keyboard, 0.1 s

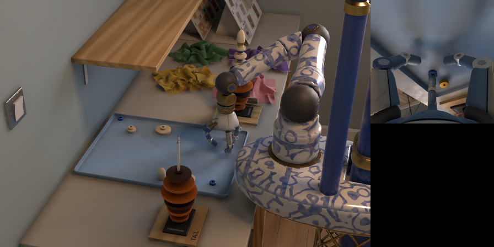R 128 1169 1693, 0 100 1, -20 -1 98, 49, tips 0 -33 134, 28 16 133, -28 16 134. Base. Camera 1184, 0 54 84, 100 1 0

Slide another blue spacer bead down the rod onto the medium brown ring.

-
